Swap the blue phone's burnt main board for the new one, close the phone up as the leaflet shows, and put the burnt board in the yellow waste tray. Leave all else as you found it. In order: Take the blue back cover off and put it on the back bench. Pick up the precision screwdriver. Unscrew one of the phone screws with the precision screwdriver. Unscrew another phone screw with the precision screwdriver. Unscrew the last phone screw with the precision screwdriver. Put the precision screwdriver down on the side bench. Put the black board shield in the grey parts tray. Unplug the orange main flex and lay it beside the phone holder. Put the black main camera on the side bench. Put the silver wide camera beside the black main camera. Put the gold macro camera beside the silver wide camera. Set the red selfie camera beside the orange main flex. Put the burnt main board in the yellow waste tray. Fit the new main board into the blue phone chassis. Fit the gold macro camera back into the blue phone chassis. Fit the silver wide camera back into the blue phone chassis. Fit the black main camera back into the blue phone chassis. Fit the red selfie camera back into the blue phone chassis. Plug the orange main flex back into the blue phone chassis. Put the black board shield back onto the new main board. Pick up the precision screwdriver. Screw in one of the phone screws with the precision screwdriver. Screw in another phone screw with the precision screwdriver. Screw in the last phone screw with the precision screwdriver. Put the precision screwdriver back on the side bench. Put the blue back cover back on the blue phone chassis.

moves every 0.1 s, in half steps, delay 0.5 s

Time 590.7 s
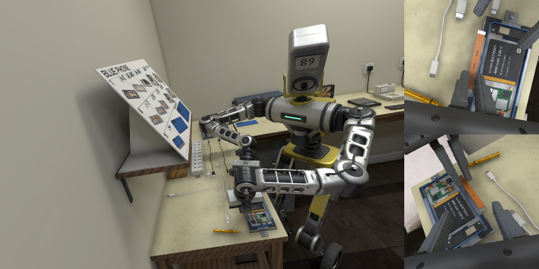C524 R518640406473562426406500534062e489598503 L517644388497593537600501505011e590604364

hold
L500502500
hold
hold
hold
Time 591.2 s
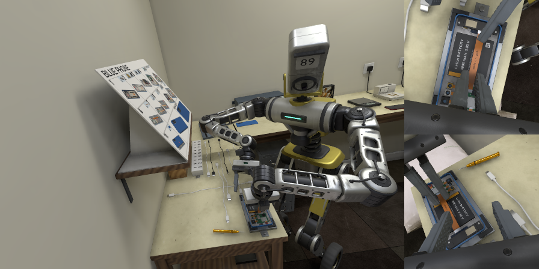C524 R518640406473562426406500534062e489598503 L527647389498593537600500505011e599607359

hold
L502502499
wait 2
L500502500500498500500
hold
L502502499
hold
L500500500
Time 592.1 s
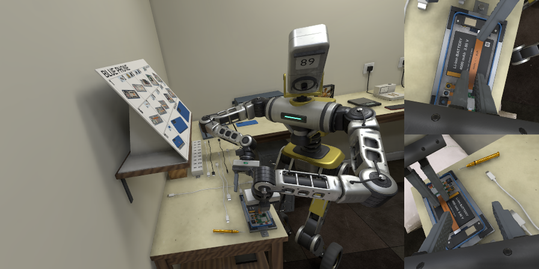C524 R518640406473562426406500534062e489598503 L527647389498593537600500505011e599607359

hold
hold
hold
hold
L500500500500502500500
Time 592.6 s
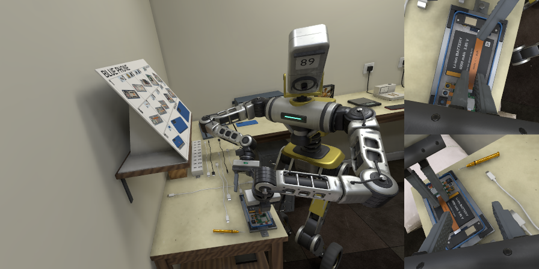C524 R518640406473562426406500534062e489598503 L528648389498593537600500506011e600608359

hold
hold
hold
hold
hold
L498500501
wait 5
L500500500500500500514
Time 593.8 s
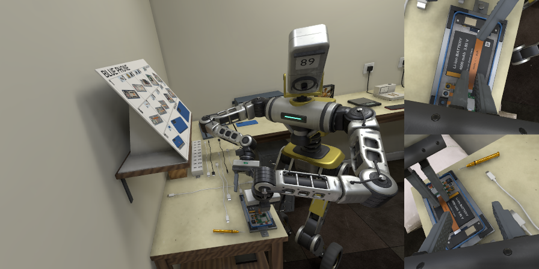C524 R518640406473562426406500534062e489598503 L527648389498593537600500505011e599608359

hold
hold
L500500500500500500489
hold
hold
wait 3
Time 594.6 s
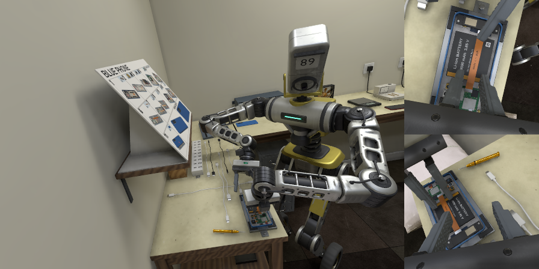C524 R518640406473562426406500534062e489598503 L527648389498593537600500505014e599608359

hold
L500498500
L500494500
L500492496
L501494493500500500486
L501496488
L501498488
L502502490
L501504493
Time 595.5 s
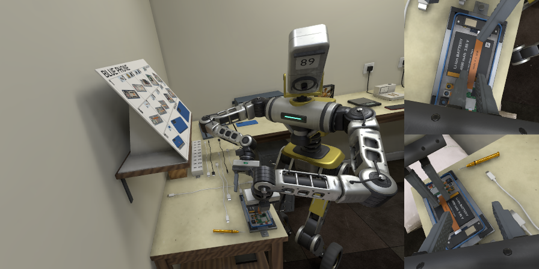C524 R518640406473562426406500534062e489598503 L527646389498593537600500505014e599607359

L500502496e501494497
hold
hold
L500500500
hold
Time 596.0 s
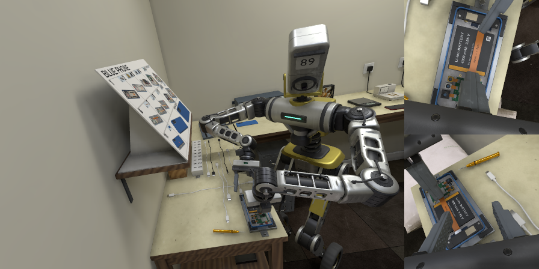C524 R518640406473562426406500534062e489598503 L528646386498593537600500505000e600607359

hold
L500502500
L500504500
L500506500
L500506500
L500506500
L500506500
L500506500
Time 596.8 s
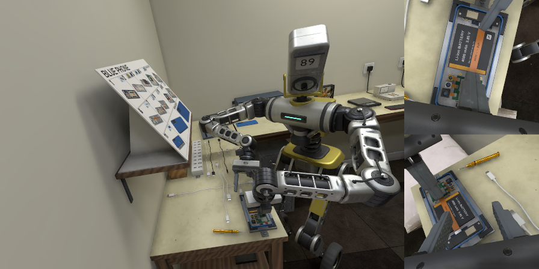C524 R518640406473562426406500534062e489598503 L528647386498593537600500505000e600606358

hold
hold
L500508500
hold
L500506500
